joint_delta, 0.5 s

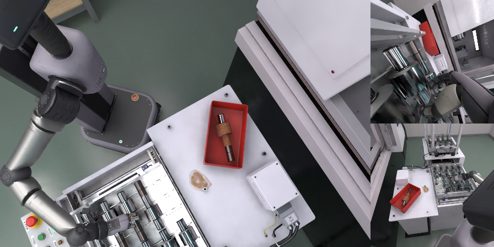R joints 125 124 58 99 -65 -55 -79, 360 -474 74, 38 -7 -92, 73 63 26, 46, tips 13 10 105, 20 68 105, 5 69 105, -8 34 55. Torso joints 686. Camera 518 -290 1120, -6 21 -98, 97 26 0

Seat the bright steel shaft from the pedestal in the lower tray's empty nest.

R444543711650473395674501t500500500i501500500m501500500r500500501
